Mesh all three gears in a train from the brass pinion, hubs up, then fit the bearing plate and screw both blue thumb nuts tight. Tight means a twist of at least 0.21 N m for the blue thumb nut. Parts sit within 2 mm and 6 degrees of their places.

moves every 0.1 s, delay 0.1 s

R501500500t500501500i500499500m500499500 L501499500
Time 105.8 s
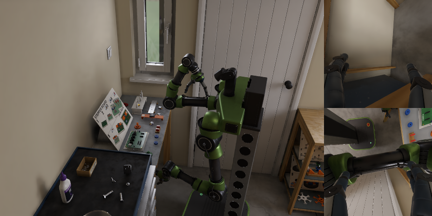C531 R556728689500600500406500534126t500425646i512574647m488574647e514754703 L481871631431554548558581491126t500575645i512426647m488426647e584831561

R504499500500501497500t500509500i500491500m500491500 L507502499499501499500
R510497500500502491500t500512500i500488500m500488500 L517506498499502498500
R518493500501504482500t500511499i500489499m500489499 L531511495497505497500
R526489501502506474500t500510499i500490499m500490499 L545516491496507496500
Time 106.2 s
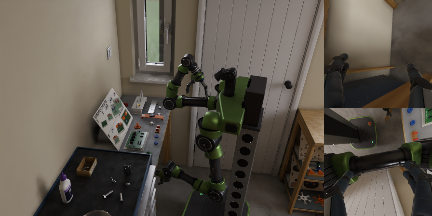C531 R558728689505600500407505536111t500435646i512563647m488563647e514755703 L484872631433556548559580489126t500575645i512426647m488426647e584830561

R524488502503505475500t500511500i500489500m500489500 L555519487495508494500
Rt500512500i500488500m500488500 L561521485494508493500
Rt500512500i500488500m500488500 L551517487495507494500
R503498500500501497500t500512500i500488500m500488500 L533511491
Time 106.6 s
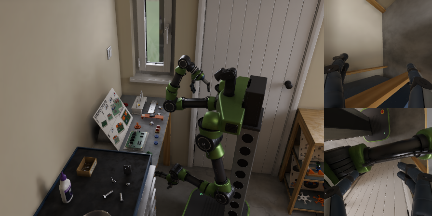C531 R565725690528596502412525540084t500449645i512550647m488550647e514759702 L501878627440562550562576480126t500575645i512426647m488426647e592827553

Rt500512500i500488500m500488500
R501500500t500512500i500488500m500488500
Rt500512500i500488500m500488500
Rt500512500i500488500m500488500
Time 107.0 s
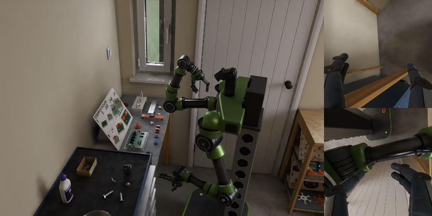C531 R565725690530595501413527541055t500463646i512536647m488536647e515760702 L507880626443565551563574477126t500575645i512426647m488426647e596825549

Rt500512500i500488500m500488500
Rt500502500i500499500m500499500
Rt500511497i500492498m500492498
R502499499t500504500i500496500m500496500
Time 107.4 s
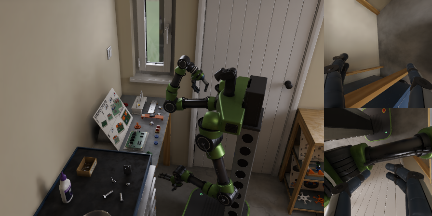C531 R565725690530595501413527541035t500474646i512526647m488526647e515760702 L507880626443565551563574477126t500575645i512426647m488426647e596825549

Rt500504500
Rt500502500i500498500m500498500
Rt500516494i500488496m500488496
R502500500t500501500i500499500m500499500
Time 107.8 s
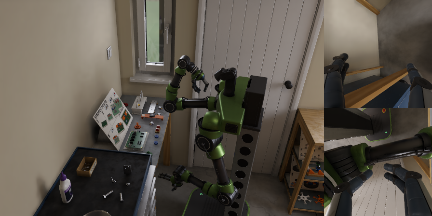C531 R565724690530595501413527541023t500480645i512521646m488521646e515760702 L507880626443565551563574477126t500575645i512426647m488426647e596825549

Rt500506499i500494499m500494499
Rt500491503i500505502m500505502
R501499500501500499500 L502500499499500500500
R503496501502501494500 L506504494498500499500
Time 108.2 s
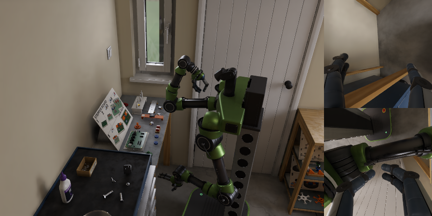C531 R566725690530595502413527541020t500481645i512518646m488518646e515760702 L507880626443565551563574476126t500575645i512426647m488426647e596825549

R505491503503502487500 L512509488497500498500
R506484506505503479500 L519515481496499497500
R506477509507503472500 L524519475495499495500
R503472512509502467500 L528522471494499494500
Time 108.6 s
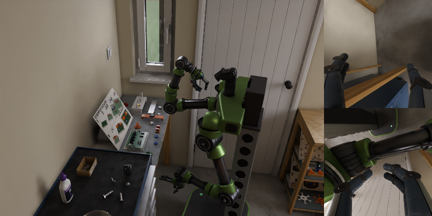C531 R567721691544590504419538544024t500479645i512520646m488520646e515762701 L511883622445568548565571474126t500575645i512426647m488426647e598824547

R500469513510501465500 L529522470493499494500
R496466514510500464500 L531521469493499494500
R491464515511498465500 L533520468493499494500
R486463516511497465500 L535518468493499494500
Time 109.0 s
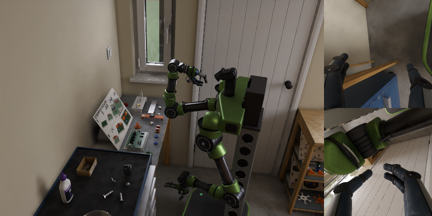C531 R567711696574566512438560551024t500479645i512520646m488520646e517770698 L520891612449575543570565470126t500575645i512426647m488426647e604820544

R482462516511495465500 L536517468493499494500
R478462516511493465500 L536516469493499493500
R473463516511491465500 L536515469493499493500
R468465516511490466500 L537514469494499493500
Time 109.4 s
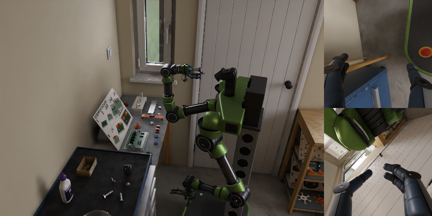C531 R560696702593526525464574557024t500479645i512520646m488520646e519779694 L533897601455582536575556466126t500575645i512426647m488426647e611813539

R463467517511489466500 L538513469494499494500
R457469517510487467500 L537511469494499494500
R452472517509486467500 L536510469494499493500
R449476516508484467500 L536508469494500493500
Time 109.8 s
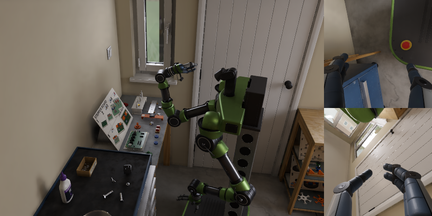C531 R549687706593493536482576562024t500479645i512520646m488520646e522784693 L544901592460586531579550464126t500575645i512426647m488426647e616809536

R449479515507484469500 L537507470494500493500
R454485512506486474500 L533506474494500494500
R461489508504489481500 L526505480
R475494505502493488500 L516503488497500497500
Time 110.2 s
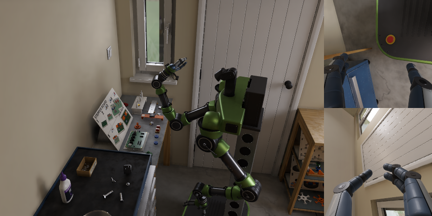C531 R533680711578461548496574567024t500479645i512520646m488520646e525791690 L555903583466591525582541461126t500575645i512426647m488426647e624803538

L509502494
hold
L502500499
hold
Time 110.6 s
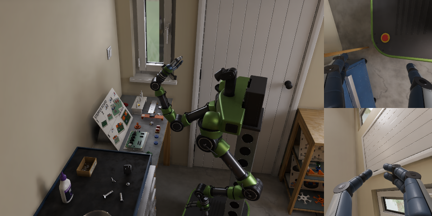C531 R528678712573455551499574567024t500479645i512520646m488520646e526793689 L558904581468592523583539460126t500575645i512426647m488426647e626802539

hold
hold
hold
R502499500
hold
R503499500
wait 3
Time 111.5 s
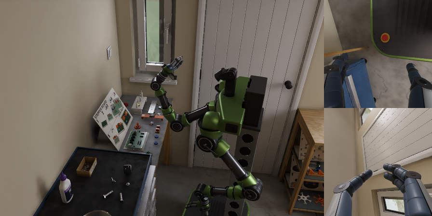C531 R528678712573455551499574567024t500479645i512520646m488520646e526793689 L558904581468592523583539460126t500575645i512426647m488426647e626801539

hold
R501497500 L500498500
R501494500e500495500 L500494500e501494502
R501489500e500490500 L501490500e501489501
R502485500e501486500 L501485500e500484500
R502481500e501482500 L501481500e500480500
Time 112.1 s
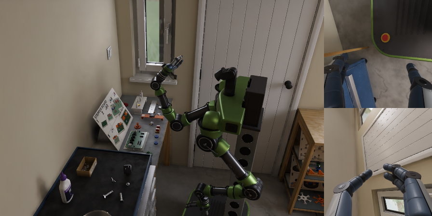C531 R528676712573455551499574567024t500479645i512520646m488520646e526790689 L558902581468592523583539460126t500575645i512426647m488426647e627799539

R502477500e501477500 L500477500e500476500
R501472500e500473500 L500472500e500472500
R501468500e499470501 L500468500e501470500
R501464500e497467501 L501464500e502468499
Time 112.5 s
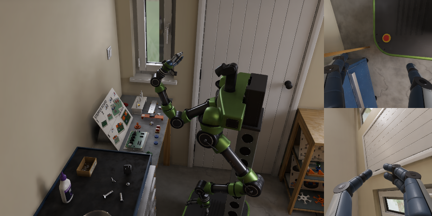C531 R528670712573455551499574567024t500479645i512520646m488520646e526784689 L558895581468592523583539460126t500575645i512426647m488426647e627793539

R502465500e497467501 L501465500e502468499
R502467500e498468501 L500467500e502469499
R502470500e500471500 L500470500e501471500
R501470500e500472500 L500471500e501471500
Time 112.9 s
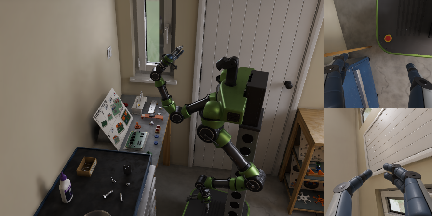C531 R528659712573455551499574567024t500479645i512520646m488520646e526774689 L558884581468592523583539460126t500575645i512426647m488426647e627783539

R501472499e501473500 L501472500e500471500
R502472499e501472500 L501472500e500471500
R502471499e501472500 L501471500e500471499
R502470500e500471501 L501470500e501471499
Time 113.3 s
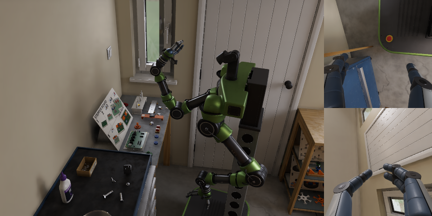C531 R528649712573455551499574567024t500479645i512520646m488520646e526762689 L558874581468592523583539460126t500575645i512426647m488426647e627772539

R502470500e500471501 L501471500e501471499
R502472500e500472501 L501472500e500471500
R502471500e500472501 L501471500e500471500
R502471500e500472501 L500471500e500471500
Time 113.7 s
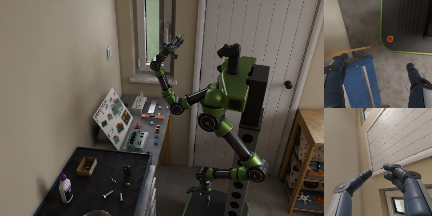C531 R528640712573455551499574567024t500479645i512520646m488520646e526755689 L558866581468592523583539460126t500575645i512426647m488426647e627765539

R502471500e500472501 L500472500e500471500
R502471500e500471501 L501471500e500471500
R502471500e500472500 L501472500e500471500
R502472500e501472500 L501472500e500471500
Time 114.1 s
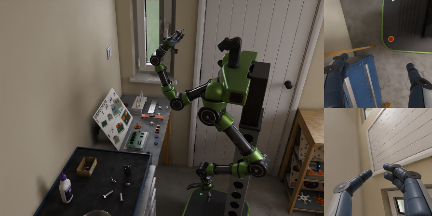C531 R528631712573455551499574567024t500479645i512520646m488520646e526746689 L558857581468592523583539460126t500575645i512426647m488426647e627756539

R502471500e500471500 L501471500e500471500
R501470500e500471500 L500470500e501470500
R501471500e500471500 L500471500e500471500
R502470500e500471500 L501471500e500471500
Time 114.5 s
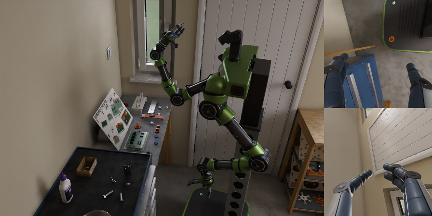C531 R528621712573455551499574567024t500479645i512520646m488520646e526735689 L558847581468592523583539460126t500575645i512426647m488426647e627744539

R502471500e500472500 L501471500e500471500
R502470500e500471500 L501470500e501471500
R502471500e500472500 L501471500e501471500
R502471500e500472500 L501472500e500471500
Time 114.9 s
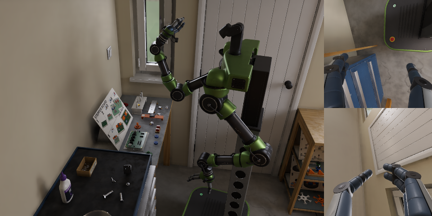C531 R528612712573455551499574567024t500479645i512520646m488520646e526725689 L558837581468592523583539460126t500575645i512426647m488426647e627735539

R502471499e500472500 L501471500e500471500
R502471499e500472500 L501471500e500471499
R502471499e500472500 L501471500e500471500
R502471500e500472501 L501471500e500471500
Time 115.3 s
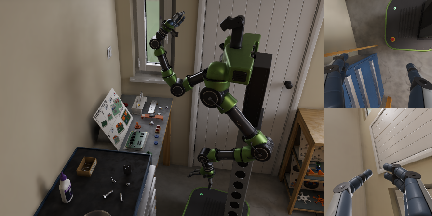C531 R528603712573455551499574567024t500479645i512520646m488520646e526716689 L558828581468592523583539460126t500575645i512426647m488426647e627726539

R502471500e500472501 L501471500e500471500
R502472500e501472501 L501472500e500472500
R502473500e501473500 L501473500e500472500
R502475500e502475500 L501476500e499473501
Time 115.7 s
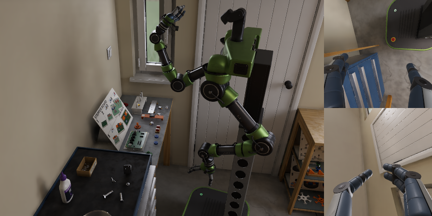C531 R528595712573455551499574567024t500479645i512520646m488520646e526710689 L558820581468592523583539460126t500575645i512426647m488426647e627719539

R502479500e503478500 L501479500e498475501
R502483500e503483500 L500483500e499481501
R502488500e501488500 L500488500e500487500
R502492500 L501493500e500493500
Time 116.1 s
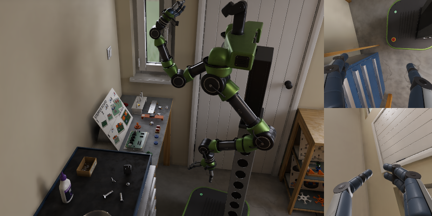C531 R528588712573455551499574567024t500479645i512520646m488520646e526702689 L558813581468592523583539460126t500575645i512426647m488426647e627711539

hold
hold
hold
R491499502501497495500
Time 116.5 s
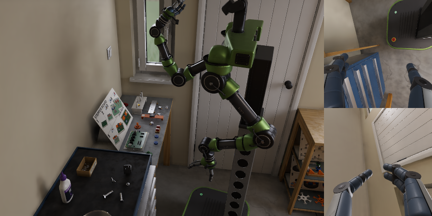C531 R528586712573455551499574567024t500479645i512520646m488520646e526700689 L558812581468592523583539460126t500575645i512426647m488426647e626709539

R479499504502494490500
R460500506503489483500
R446501507503486477500
R437504507502483474500
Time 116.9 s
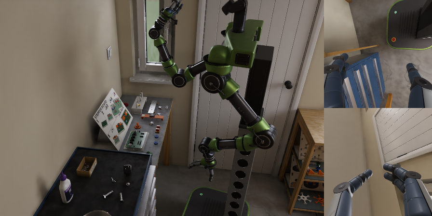C531 R522586713566448554501573569024t500479645i512520646m488520646e528702689 L558812581468592523583539460126t500575645i512426647m488426647e626709539

R434508507501482473500
R433513506500481473500
R435518506499481474500
R435523506498482474500
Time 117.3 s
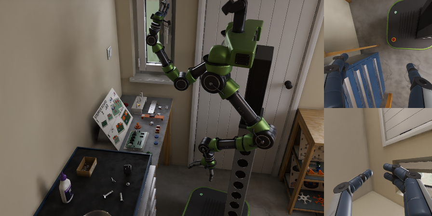C531 R500588715537431563509570571024t500479645i512520646m488520646e531707686 L558812581468592523583539460126t500575645i512426647m488426647e626709539

R435527506498482475500
R437532505497482476500
R439535503496482476500
R442537500495483476500
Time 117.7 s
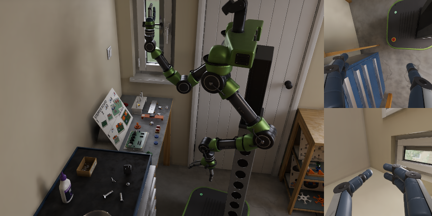C531 R475597717500427568514568572024t500479645i512520646m488520646e536713685 L558812581468592523583539460126t500575645i512426647m488426647e626709539

R445539497495483477500
R448544495494484477500
R450550493493484478500
R453554492492485478500
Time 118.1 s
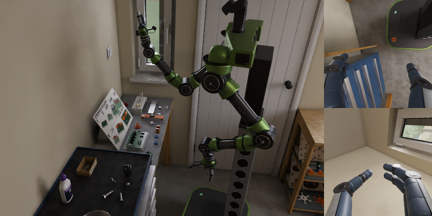C531 R458608716473433569518567572024t500479645i512520646m488520646e539716684 L558812581468592523583539460126t500575645i512426647m488426647e626709539

R457556490492485478500
R461557489492486478500
R465558488492486478500
R467561487491487478500
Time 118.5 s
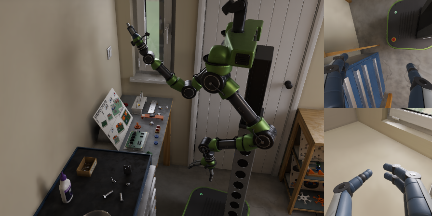C531 R443626713447449568523568569024t500479645i512520646m488520646e544720682 L558812581468592523583539460126t500575645i512426647m488426647e626709539

R469564486490488479500
R473565486490489479500
R478564487490489479500
R482564487489489479500
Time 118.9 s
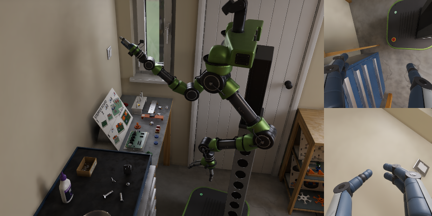C531 R432647709428470563530569566024t500479645i512520646m488520646e548724680 L558812581468592523583539460126t500575645i512426647m488426647e626709539

R484565486489489479500
R486566484489490479500
R488566482489491479500
R493566481489492479500
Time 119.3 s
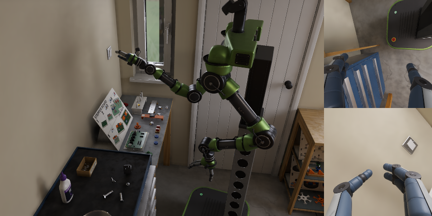C531 R425671703416498555539568562024t500479645i512520646m488520646e553727679 L558812581468592523583539460126t500575645i512426647m488426647e626709539

R497566481488492479500
R503567481488493478500
R507566481488493478500
R510566481488494478500
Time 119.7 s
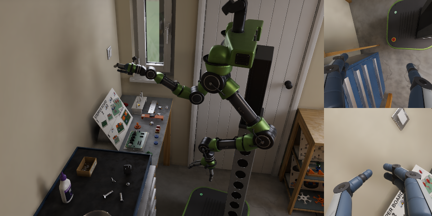C531 R423691698415521547549565558024t500479645i512520646m488520646e556729678 L558812581468592523583539460126t500575645i512426647m488426647e626709539

R512566480488494478500
R515567480488495478500
R518568479488496477500
R522566479488497477500
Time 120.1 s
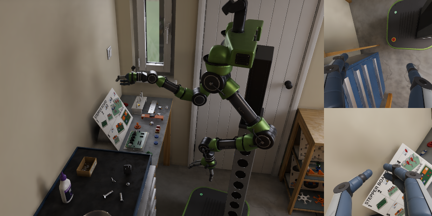C531 R427716691421550536562558553024t500479645i512520646m488520646e562732677 L558812581468592523583539460126t500575645i512426647m488426647e626709539

R525562478488497477500
R529559478489498477500
R532558480489498477500
R537557481489499476500
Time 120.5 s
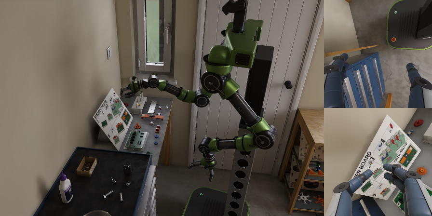C531 R434734684434570528572549549024t500479645i512520646m488520646e565733677 L558812581468592523583539460126t500575645i512426647m488426647e626709539

R541557482489499476500
R545554482489500475500
R548551481490501475500
R551548480490501475500
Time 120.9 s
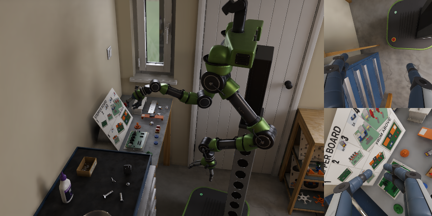C531 R448755677458589517584531544024t500479645i512520646m488520646e570735676 L558812581468592523583539460126t500575645i512426647m488426647e626709539

R553546480491502475500
R554543482491502474500
R554539484492503474500
R549532487494503477500
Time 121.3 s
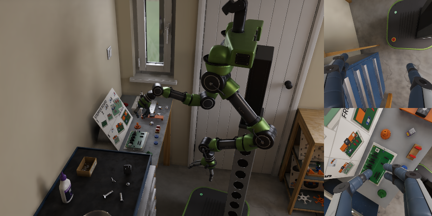C531 R465771671484598508591511541024t500479645i512520646m488520646e575737676 L558812581468592523583539460126t500575645i512426647m488426647e626709539

R541524491495502481500
R528514495497501488500
R516507498498501493500
hold
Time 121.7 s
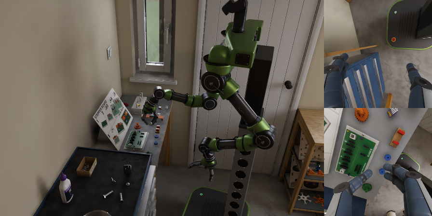C531 R478778668504600503592495538024t500479645i512520646m488520646e577738676 L558812581468592523583539460126t500575645i512426647m488426647e626709539

hold
hold
hold
hold
hold
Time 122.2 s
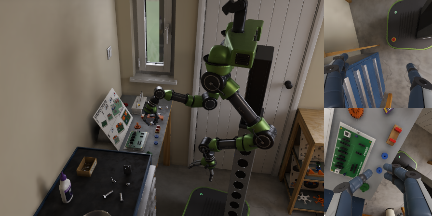C531 R479779668506600503592494538024t500479645i512520646m488520646e577738676 L558812581468592523583539460126t500575645i512426647m488426647e626709539

R499500500
hold
hold
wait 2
B501498501
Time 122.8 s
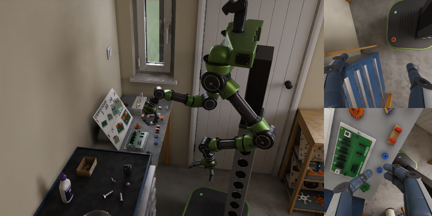C531 R479779668506600503592494538024t500479645i512520646m488520646e577737676 L558812581468592523583539460126t500575645i512426647m488426647e626709539

B504492505
B510482511
B515471517
B520462522
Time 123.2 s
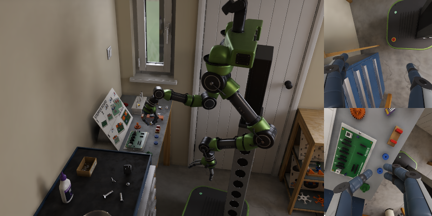C531 R477778670505600504591494540024t500479645i512520646m488520646e574737683 L558812584468592523584539462126t500575645i512426647m488426647e627709547

B524454526
B528448530
B530445532
B532443534
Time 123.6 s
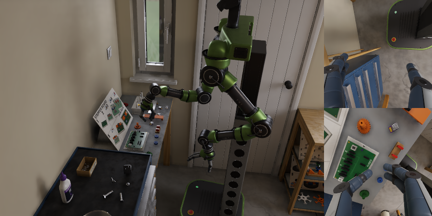C531 R470779684505600503588494547024t500479645i512520646m488520646e565737704 L558811605466592520587539469126t500575645i512426647m488426647e630709574

B532442534
B531444533
B528448531
B525452528
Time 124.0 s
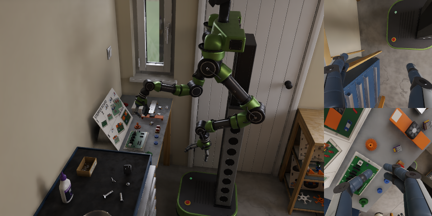C531 R460779696505600504583494555024t500479645i512520646m488520646e555737722 L555812626464592517589539477126t500575645i512426647m488426647e630709597

B522459524
B517467519
B512477514
B507487508
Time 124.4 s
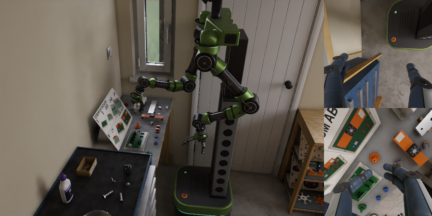C531 R451779707505600504579494561024t500479645i512520646m488520646e544737739 L551811643463592514591538484126t500575645i512426647m488426647e628709620

hold
hold
hold
hold
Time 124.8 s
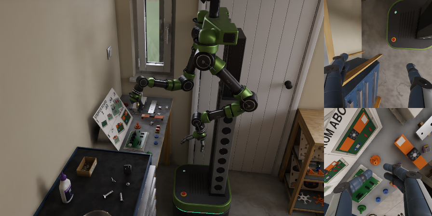C531 R450779707505600504578494562024t500479645i512520646m488520646e542737742 L551812645463592513591539485126t500575645i512426647m488426647e628709624

hold
hold
hold
hold
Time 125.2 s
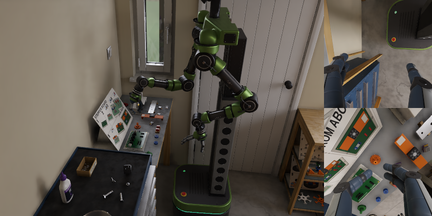C531 R450779707505600504578494562024t500479645i512520646m488520646e542737742 L551812645463592513591539485126t500575645i512426647m488426647e628709624

hold
hold
hold
R500511499t500501500i500499500m500499500
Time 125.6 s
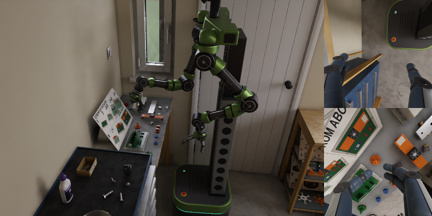C531 R450779707505600504578494562024t500479645i512520646m488520646e542737742 L551812645463592513591539485126t500575645i512426647m488426647e628709624

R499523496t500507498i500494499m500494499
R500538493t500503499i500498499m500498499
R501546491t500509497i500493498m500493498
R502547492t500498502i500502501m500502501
